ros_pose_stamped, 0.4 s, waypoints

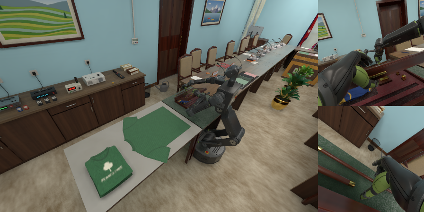R 670 -160 31, 4 0 -100, 99 -9 4, 70, tips 16 -11 123, 16 105 124, 6 42 77, -9 40 66, -21 39 60. L 398 -40 160, 45 -56 -70, -81 7 -58, 58, tips 15 -10 124, 21 -83 125, 4 -84 125, -12 -84 122, -28 -86 109. Base. Camera -265 1481 1147, 52 -59 -62, -73 -68 4
right_pose: {position: {x: 0.6703, y: -0.1600, z: 0.0308}, orientation: {x: 0.740, y: 0.673, z: 0.012, w: 0.014}}
right_gripper: {position: 0.0701}
right_thumb: {thumb_x: 0.0156, thumb_y: -0.0113, thumb_z: 0.1232}
right_index: {index_x: 0.0159, index_y: 0.1055, index_z: 0.1239}
right_middle: {middle_x: 0.0060, middle_y: 0.0422, middle_z: 0.0772}
right_ring: {ring_x: -0.0095, ring_y: 0.0402, ring_z: 0.0662}
right_little: {little_x: -0.0209, little_y: 0.0389, little_z: 0.0597}
left_pose: {position: {x: 0.3977, y: -0.0404, z: 0.1596}, orientation: {x: -0.560, y: 0.731, z: -0.389, w: 0.010}}
left_gripper: {position: 0.0583}
left_thumb: {thumb_x: 0.0150, thumb_y: -0.0103, thumb_z: 0.1243}
left_index: {index_x: 0.0213, index_y: -0.0833, index_z: 0.1253}
left_middle: {middle_x: 0.0042, middle_y: -0.0838, middle_z: 0.1254}
left_ring: {ring_x: -0.0123, ring_y: -0.0838, ring_z: 0.1217}
left_little: {little_x: -0.0277, little_y: -0.0862, little_z: 0.1088}
base: {forward: 0.0000, left: 0.0000, turn_left: 0.000}

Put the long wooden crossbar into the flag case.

right_pose: {position: {x: 0.6710, y: -0.1601, z: 0.0292}, orientation: {x: 0.737, y: 0.676, z: 0.002, w: 0.001}}
right_gripper: {position: 0.0481}
right_thumb: {thumb_x: 0.0151, thumb_y: 0.0052, thumb_z: 0.1213}
right_index: {index_x: 0.0150, index_y: 0.0912, index_z: 0.1249}
right_middle: {middle_x: 0.0059, middle_y: 0.0436, middle_z: 0.0745}
right_ring: {ring_x: -0.0095, ring_y: 0.0403, ring_z: 0.0664}
right_little: {little_x: -0.0214, little_y: 0.0389, little_z: 0.0600}
left_pose: {position: {x: 0.3980, y: -0.0403, z: 0.1598}, orientation: {x: -0.560, y: 0.732, z: -0.388, w: 0.009}}
left_gripper: {position: 0.0559}
left_thumb: {thumb_x: 0.0150, thumb_y: -0.0125, thumb_z: 0.1243}
left_index: {index_x: 0.0212, index_y: -0.0829, index_z: 0.1253}
left_middle: {middle_x: 0.0042, middle_y: -0.0837, middle_z: 0.1253}
left_ring: {ring_x: -0.0123, ring_y: -0.0839, ring_z: 0.1217}
